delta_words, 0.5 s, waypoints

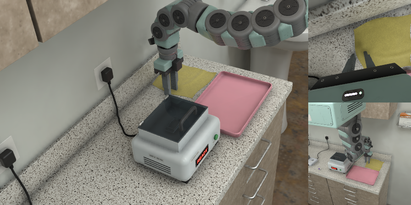R -20 915 1239, 0 100 0, 60 0 80, 31. Base. Camera 928, -5 62 79, 100 9 0

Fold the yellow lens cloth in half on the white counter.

R right 3 down 2 away 4 tipaway 0 close 22
